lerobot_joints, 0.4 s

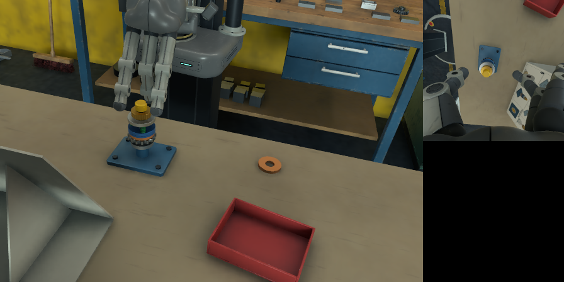R joints -15 14 7 94 -27 86 -14, 542 184 216, 0 0 -100, 98 21 0, 97, tips 0 -67 176, 30 125 157, 0 53 178, -30 125 157. Torso joints 705. Camera 1144 482 565, -77 -23 -59, -34 94 8
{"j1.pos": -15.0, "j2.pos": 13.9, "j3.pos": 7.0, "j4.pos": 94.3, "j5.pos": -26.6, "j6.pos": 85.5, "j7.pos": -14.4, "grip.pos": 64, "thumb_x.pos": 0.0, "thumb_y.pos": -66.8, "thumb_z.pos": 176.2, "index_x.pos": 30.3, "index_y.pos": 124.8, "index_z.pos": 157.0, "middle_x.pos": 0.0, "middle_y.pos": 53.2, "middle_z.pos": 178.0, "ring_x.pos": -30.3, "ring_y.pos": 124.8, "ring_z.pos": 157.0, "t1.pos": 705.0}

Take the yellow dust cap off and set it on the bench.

{"j1.pos": -17.1, "j2.pos": 12.5, "j3.pos": 1.8, "j4.pos": 99.1, "j5.pos": -23.5, "j6.pos": 81.3, "j7.pos": 23.6, "grip.pos": 43, "thumb_x.pos": 0.0, "thumb_y.pos": -52.1, "thumb_z.pos": 176.1, "index_x.pos": 30.3, "index_y.pos": 125.0, "index_z.pos": 156.9, "middle_x.pos": 0.0, "middle_y.pos": 35.0, "middle_z.pos": 178.0, "ring_x.pos": -30.3, "ring_y.pos": 125.0, "ring_z.pos": 156.9, "t1.pos": 705.0}
